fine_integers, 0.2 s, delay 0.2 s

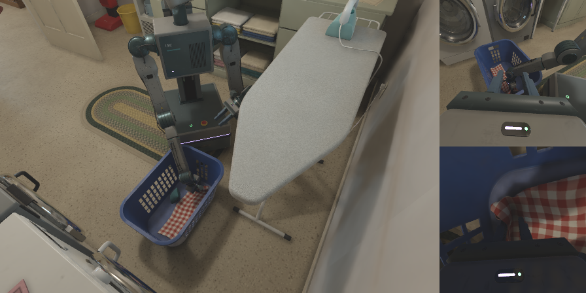R 547 -78 36, -9 29 -95, 68 -68 -27, 24. L 487 93 568, 23 -84 -48, -97 -23 -7, 41. Camera 1361 -78 1469, -61 12 -78, 23 97 -4
54701,-7825,3641,-26268,-10646,-420,2447,48741,9277,56840,17678,-14619,11066,4052

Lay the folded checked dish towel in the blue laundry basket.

53563,-6920,9561,-25894,-10476,-450,3147,48728,9274,56851,17676,-14619,11068,4052
